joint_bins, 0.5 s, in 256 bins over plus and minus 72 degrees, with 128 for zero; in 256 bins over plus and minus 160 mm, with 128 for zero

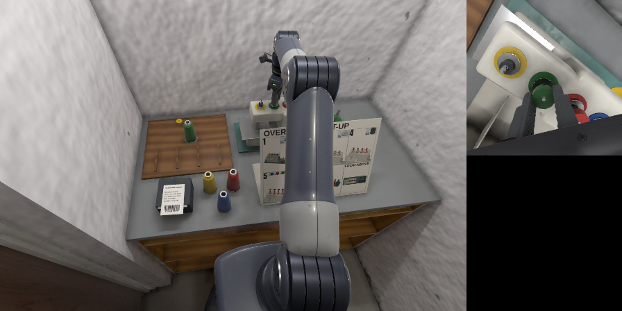R joints 10 65 35 0 79 116, 694 -113 220, 0 0 -100, 81 -59 0, 25. Torso joints 591. Base. Head -7 54. Camera 14 143 818, 58 -7 -81, -13 -99 0

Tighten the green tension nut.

128 128 129 127 128 128 32 128 128 128 128 128 128
